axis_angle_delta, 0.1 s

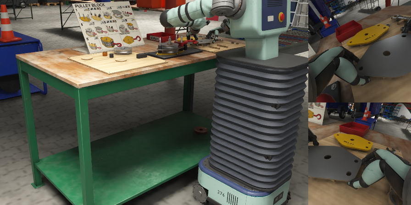R 501 -234 871, 0 56 -83, 100 -1 0, 29, tips 13 10 104, 12 67 105, 5 37 60. L 501 -75 872, 0 -41 -91, -100 -1 0, 24, tips 11 -13 104, 12 -64 105, 5 -36 62. Base. Camera -866 1477 1248, 70 -62 -35, -66 -75 1

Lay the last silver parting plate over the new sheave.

right position: 0.0 0.2 0.0; rotation: 0.12 -0.47 0.87 0.2; gripper: 1.1; thumb: 0.1 1.3 -0.1; index: 0.1 -1.1 -0.1; middle: 0.0 0.0 -0.3
left position: 0.0 -0.1 0.0; rotation: -0.47 -0.86 0.22 0.1; gripper: 0.9; thumb: 0.4 -0.4 0.0; index: 0.1 0.2 0.0; middle: 0.0 0.0 -0.1
base: 0.0 0.0 0.0
